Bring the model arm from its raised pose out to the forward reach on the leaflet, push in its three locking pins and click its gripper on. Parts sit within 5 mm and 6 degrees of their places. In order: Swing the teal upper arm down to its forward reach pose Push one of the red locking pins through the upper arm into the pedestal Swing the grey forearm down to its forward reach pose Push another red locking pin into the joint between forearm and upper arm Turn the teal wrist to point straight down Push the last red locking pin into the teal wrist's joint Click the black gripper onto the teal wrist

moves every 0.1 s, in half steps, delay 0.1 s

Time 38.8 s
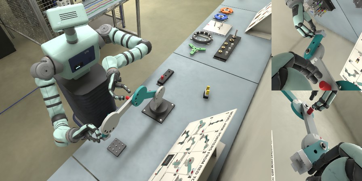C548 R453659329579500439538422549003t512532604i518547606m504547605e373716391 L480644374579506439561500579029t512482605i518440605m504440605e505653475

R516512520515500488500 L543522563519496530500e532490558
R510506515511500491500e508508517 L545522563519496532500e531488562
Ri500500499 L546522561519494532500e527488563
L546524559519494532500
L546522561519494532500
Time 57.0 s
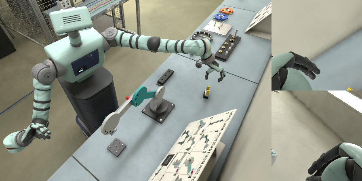C548 R405647329593500463515409539003t512532604i518547605m504547605e344715384 L594669415500600498405500531050t513492604i517429605m503429605e520647471

hold
hold
hold
hold
hold
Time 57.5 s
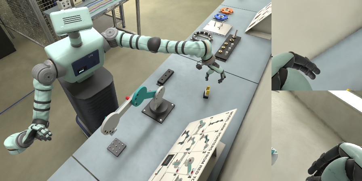C548 R406648328593500463516409539003t512532604i518547605m504547605e345715384 L595670414499600498405500531050t513492604i517429605m503429605e520647471

L494516503
L492534501
L490552503
L489564505
L492564503
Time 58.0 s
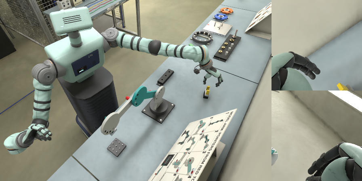C548 R406648327593500463516409539003t512532604i518547605m504547605e345715384 L594680414499600498405500531050t513492604i517429605m503429605e522654474

L494560501
L496556502
L496552502
L498538504
L498522504
